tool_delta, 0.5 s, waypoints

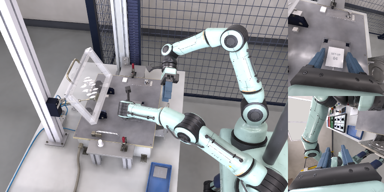R 95 874 814, -10 39 -91, -16 90 41, 34. L -56 1039 898, 10 73 68, 99 0 -14, 68. Camera 1184, 0 73 69, 100 0 0

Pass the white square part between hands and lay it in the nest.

R500500500 L518500450
